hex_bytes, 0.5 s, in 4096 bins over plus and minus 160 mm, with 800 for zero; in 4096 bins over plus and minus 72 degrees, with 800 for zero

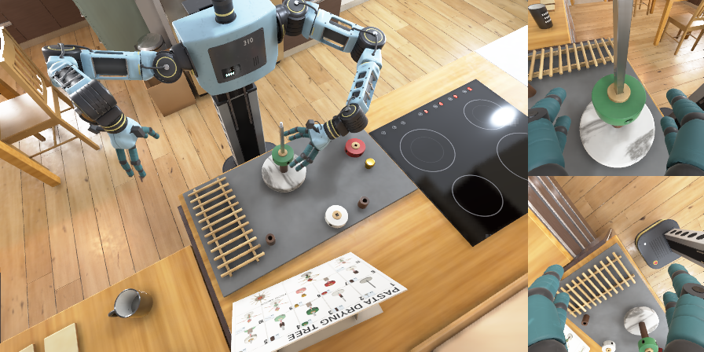R -414 626 432, 0 100 1, 12 -1 99, 112, tips 19 -66 131, 19 66 131, -19 66 131, -19 -66 131. L 26 771 511, -84 54 -12, -14 0 99, 111, tips 19 64 131, 19 -63 131, -19 -64 131, -19 63 131. Base. Camera 939, -8 88 47, 100 9 0

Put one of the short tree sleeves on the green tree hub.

7F68077FC8008008000008008008008008008008008008008008008005EA4DC57AA167A565F3EB80073280A8008B58038008BB7FD80074A7FF800800800
